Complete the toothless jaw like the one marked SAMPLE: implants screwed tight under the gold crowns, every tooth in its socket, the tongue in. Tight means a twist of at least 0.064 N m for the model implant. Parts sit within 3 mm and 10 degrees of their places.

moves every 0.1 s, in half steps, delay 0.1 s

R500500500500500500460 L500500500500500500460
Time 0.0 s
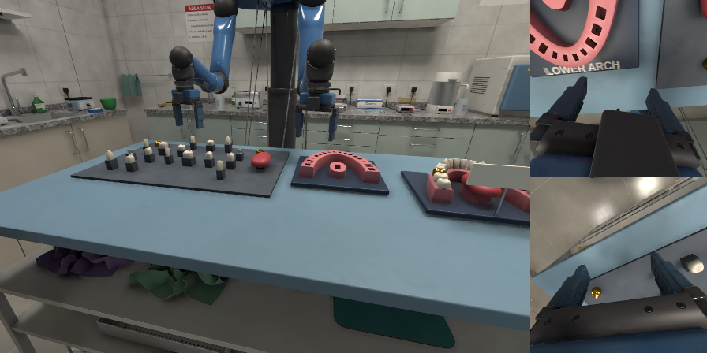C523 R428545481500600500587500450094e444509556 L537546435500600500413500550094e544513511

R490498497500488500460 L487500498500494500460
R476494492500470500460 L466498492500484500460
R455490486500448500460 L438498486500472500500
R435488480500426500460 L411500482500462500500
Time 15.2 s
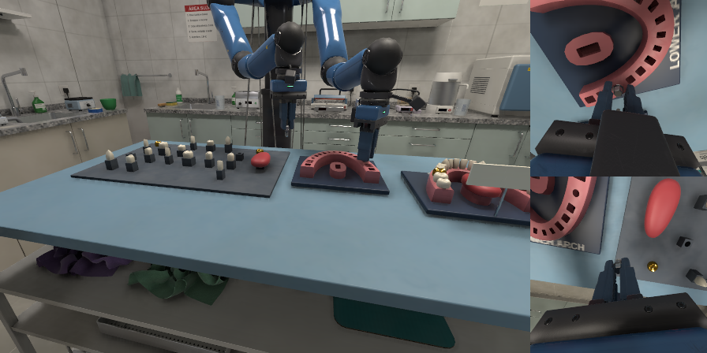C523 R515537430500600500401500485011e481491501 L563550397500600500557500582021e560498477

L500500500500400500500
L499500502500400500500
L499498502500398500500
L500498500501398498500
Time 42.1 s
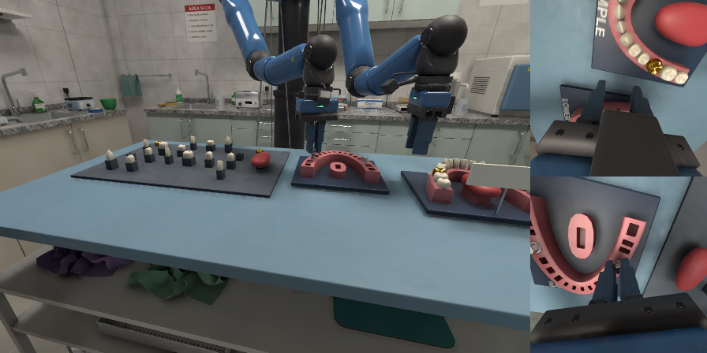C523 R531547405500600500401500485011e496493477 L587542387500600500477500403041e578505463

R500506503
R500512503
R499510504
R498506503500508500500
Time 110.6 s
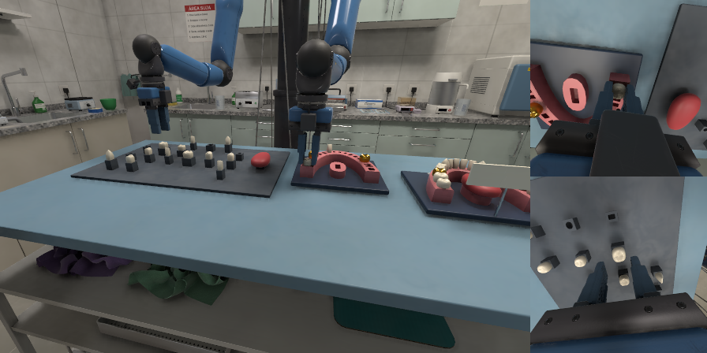C523 R416542443500600500523500597038e455499511 L526551393500600500405500531020e556490467

hold
hold
hold
hold
hold
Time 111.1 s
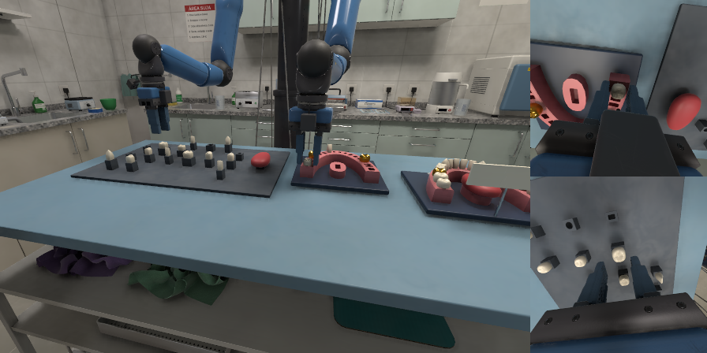C523 R416542443500600500523500597038e455499511 L526551393500600500405500531029e556490467

hold
L500492500
L500482500
L500470500
L500462503502500501500
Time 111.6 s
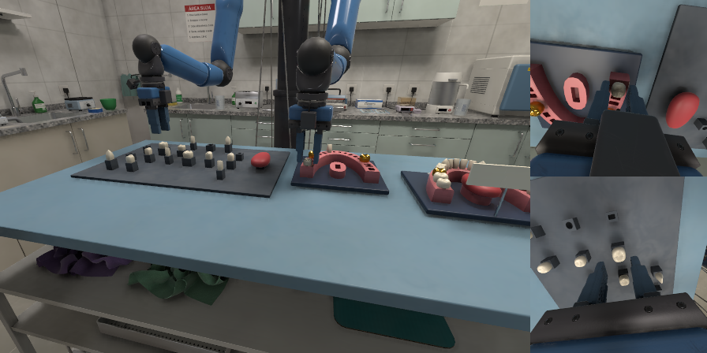C523 R416542443500600500523500597038e455499511 L526549393500600500405500531029e556490467

L499466502
L497474500500496500504
L484484505500482500500
L463496512500466500500
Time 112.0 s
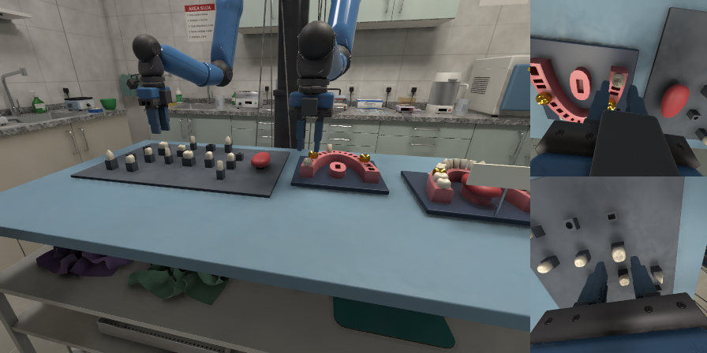C523 R416542443500600500523500597038e455499511 L525542393500600500404500528029e555490467

L437500520500444500500
L418498528500424500500
L407498533500414500500
L402500533500408500500
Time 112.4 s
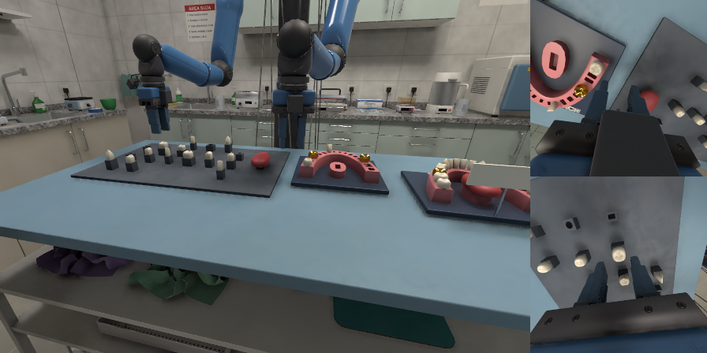C523 R416542443500600500523500597038e455499511 L510542398500600500402500480033e548489467

L399500534502406501500
L399498534502404501500
L406498531500408500500
L415498529499420502500
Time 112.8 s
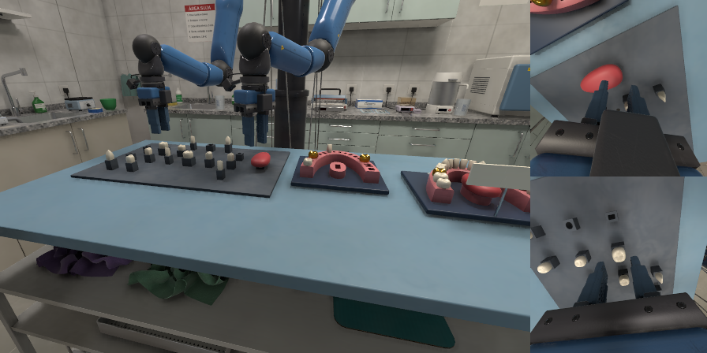C523 R416542443500600500523500597038e455499511 L487542406500600500439500420033e537484467

L436498522499438502500
L458498513500458503500
L480498507502478501500
L495500504500494500500
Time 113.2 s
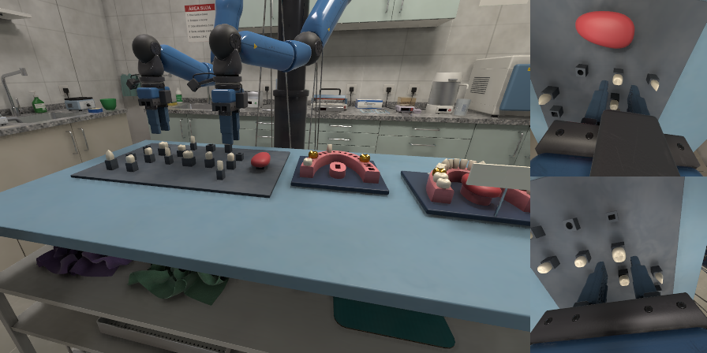C523 R416542443500600500523500597038e455499511 L475541410500600500475500403033e532481467

hold
hold
R500510503 L501510498
R500522503499500502500 L501522498
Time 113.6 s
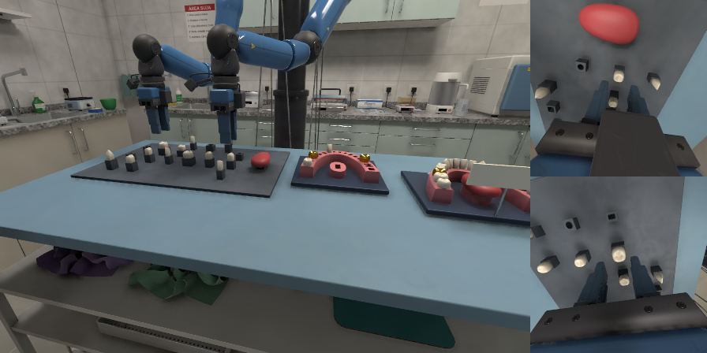C523 R416542443500600500523500597038e455499511 L475542410500600500478500403033e531480467

R499532502 L500532500500502500500
R500538500 L500538500
R500538500 L500536500
R500532500 L501530498
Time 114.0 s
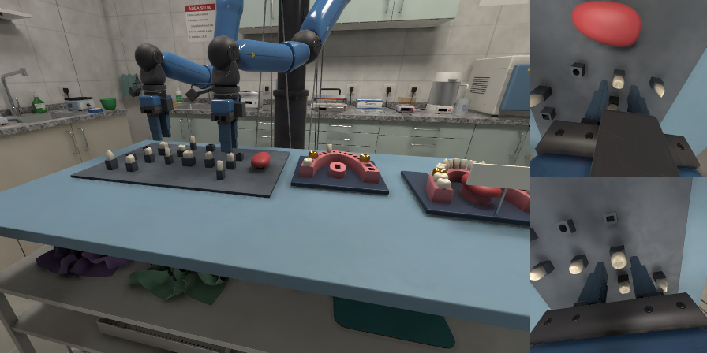C523 R416550443500600500523500597038e456499512 L475549410500600500477500403033e531480466

R500520500 L500522500
R502510501 L500512500
R502504501
L502500501
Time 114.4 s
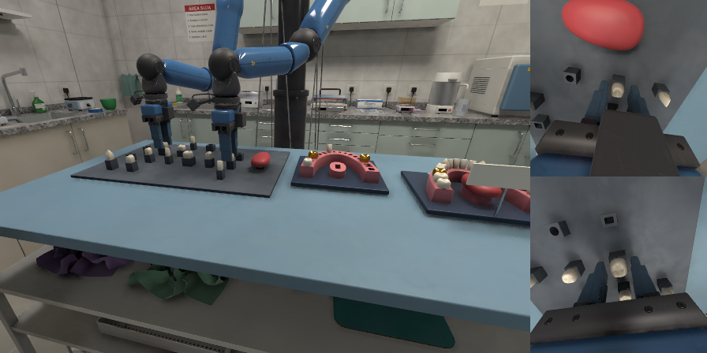C523 R416554443500600500523500597038e456499512 L475554410500600500477500403033e530479465

hold
R500500500500500500462 L500500500500500500467
hold
hold
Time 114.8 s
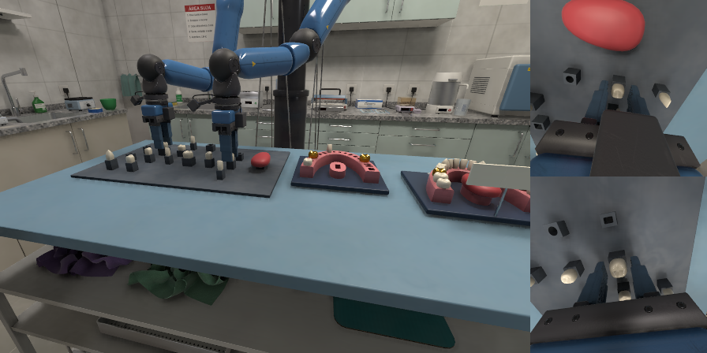C523 R416554443500600500523500597038e456499512 L475554410500600500477500403033e530479465

R500498500
hold
hold
hold
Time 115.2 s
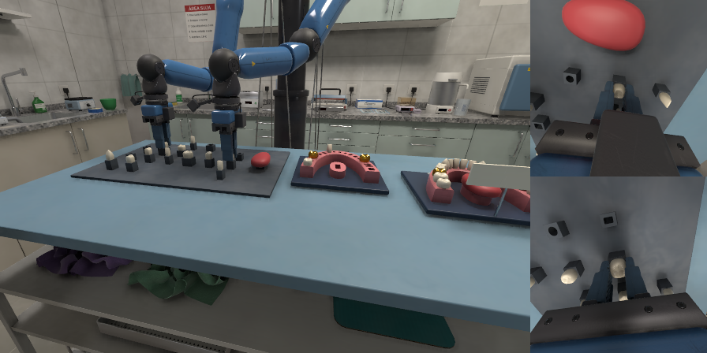C523 R416554443500600500523500597023e456499512 L475554410500600500477500403017e530479465

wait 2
R500490500 L500490500
R500478500 L500478500
R500466500 L500466500
R503456500 L504456498
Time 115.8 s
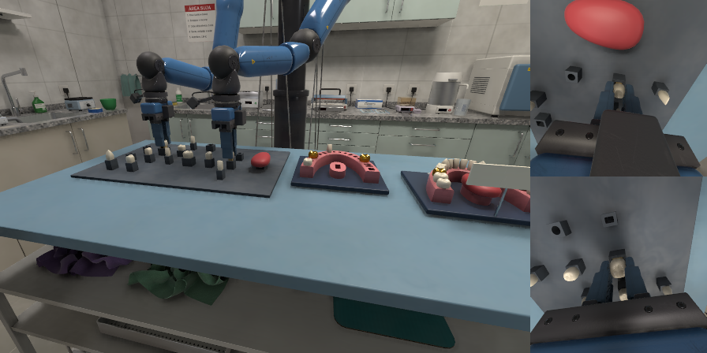C523 R416551443500600500523500597023e456499512 L475550410500600500477500403017e531480466

R522450491501494498500 L521450496500506500500
R543446480501484498500 L542446494500514500500
R568448466500474500500 L570450490501524498500
R589452455500466500500 L593454483501532498500
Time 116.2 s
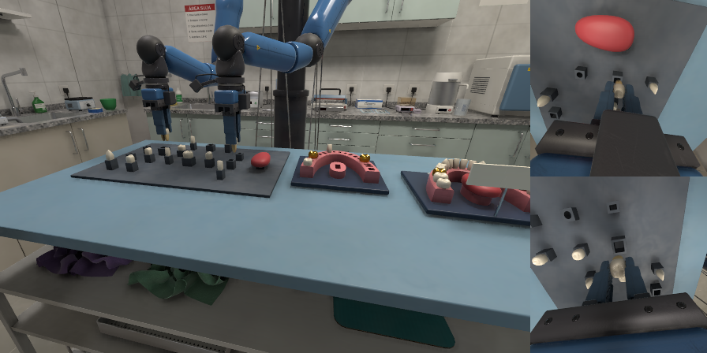C523 R423539440500600500514500599023e457499509 L481539409499600499469499405017e537484468

R604460439500462500500 L609462479501536498500
R610470428500460497500 L614472479501540498500
R615484444501458498500 L617486478501540498500
R619496465500458500500 L617496478501540498500
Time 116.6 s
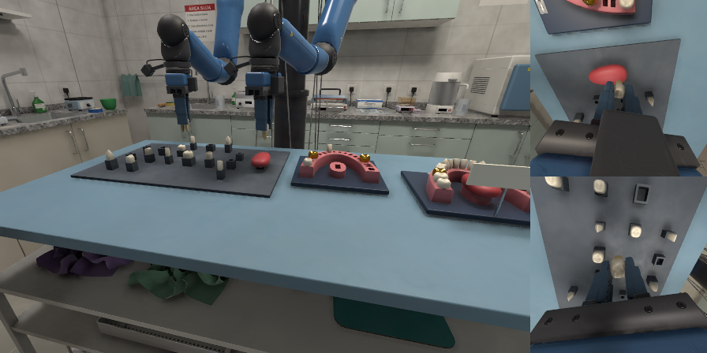C523 R443532428500600500488500599023e461497502 L502532405499600500447499415017e546489469

R621500466498456499500 L616500480500542500500
R620500458498456499500 L616500480498542499500
R621500454500458497500 L619500480500540497500
R619500455500458497500 L617500478501540498500
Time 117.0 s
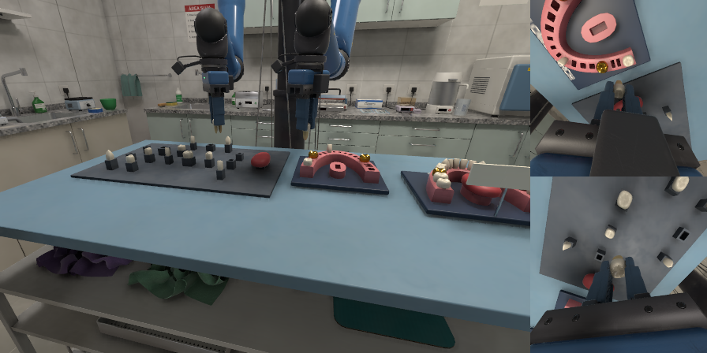C523 R470532418499600500456500590023e469494495 L527531399499600500423499436017e558493471

R619500455498458499500 L615502477500540500500
R621500456500458500500 L613502478498540499500
R621498459500458500500 L606500480500536497500
R619498462498458499500 L593498483500532497500
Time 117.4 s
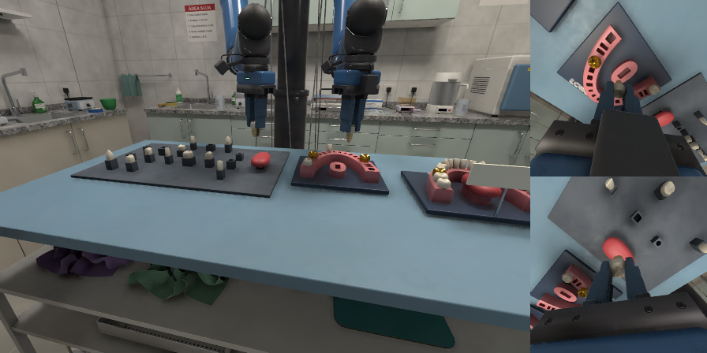C523 R500532407499600501427499568023e483485482 L556532394499600500406499466017e568494470

R611500466498460499500 L568498489498524499500
R597498471498466499500 L545500494500516500500
R571498479500476497500 L521500496
R545500487500484497500
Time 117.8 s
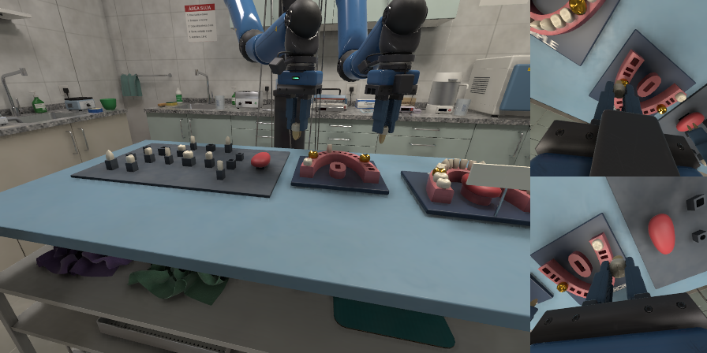C523 R524531400499600500411499545023e494475473 L570532391499600500402499481017e572493468

R520500493498490499500
hold
hold
hold
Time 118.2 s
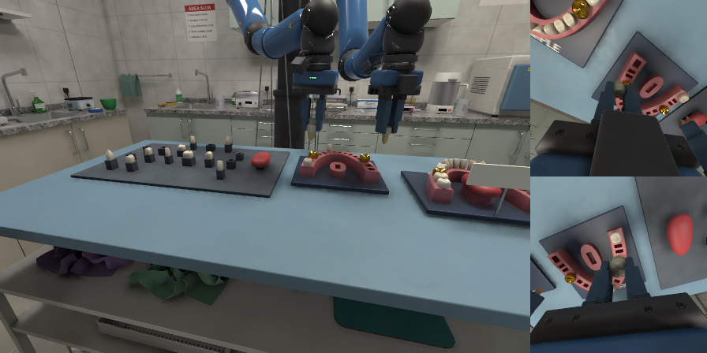C523 R528531399500600500408500539023e495473472 L570532391500600500402500481017e572493468

L502500501500502500500
R500510500e500508500 L502510501e499510502
R500522500e500522500 L500522500e499522502
R500526500e500528500 L500526500e500528500
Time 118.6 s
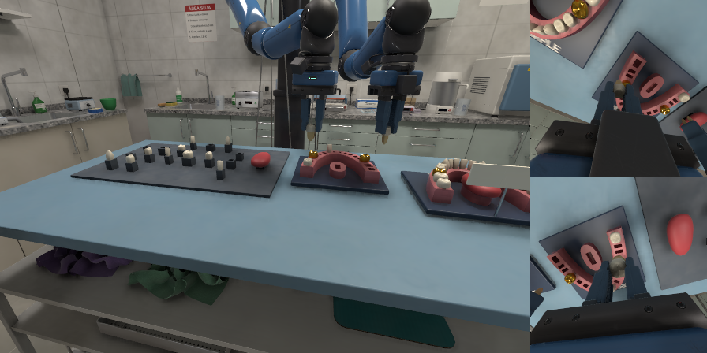C523 R528532399500600500408500540023e495474472 L570532391500600500402500482017e572494469

R500520500e500522500 L500518500e500522500
hold
L499500502
hold
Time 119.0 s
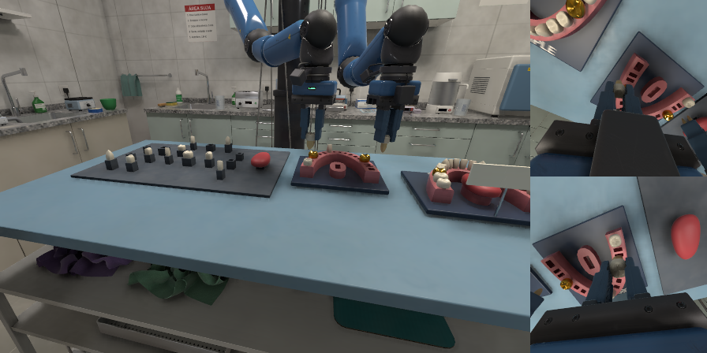C523 R528537398500600500408500540023e495478472 L570537391500600500402500482017e572498468

hold
hold
R499508502
R500518503
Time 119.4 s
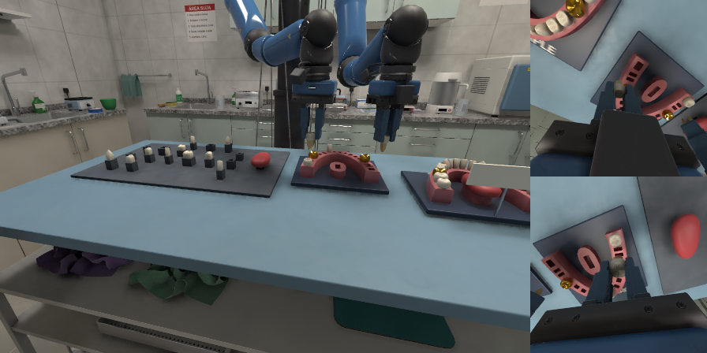C523 R528537399500600500408500540023e495478472 L570537391500600500402500482017e572498469

R500528503
R502532501
R502530501
R500524500
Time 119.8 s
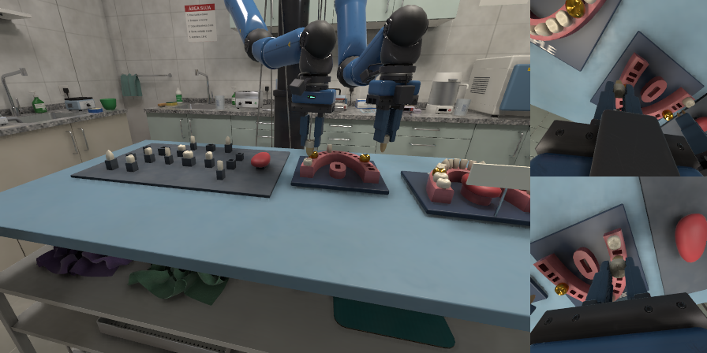C523 R528542399500600500408500540023e495478472 L570537391500600500402500482017e572498469

R500516500
R500510500
hold
hold
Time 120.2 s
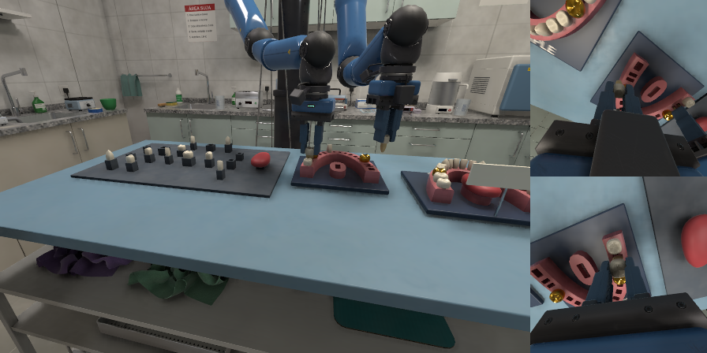C523 R528547399500600500408500540023e496478472 L570537391500600500402500482017e572498469

hold
R500506500
R500514500
R501516498
